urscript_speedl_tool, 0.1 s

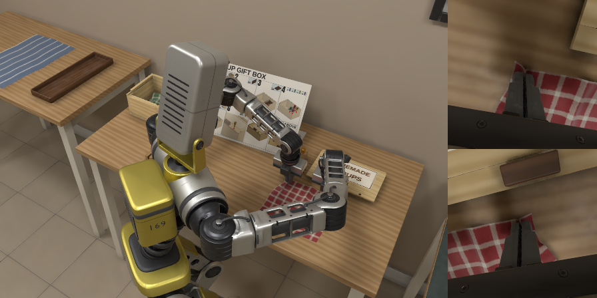R 366 1133 1006, 9 98 15, 84 0 -54, 2. L 239 1132 1085, 9 98 15, 84 0 -54, 2. Base. Camera 1150, 0 67 74, 100 0 0

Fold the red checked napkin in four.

speedl(in_tool([-0.009, -0.008, 0.024, 0.00, 0.00, 0.00]), a=5) # right
rq_move(255) # right
speedl(in_tool([-0.002, 0.008, 0.016, 0.00, 0.00, 0.00]), a=5) # left
rq_move(255) # left
set_base([0.000, 0.000, 0.00])
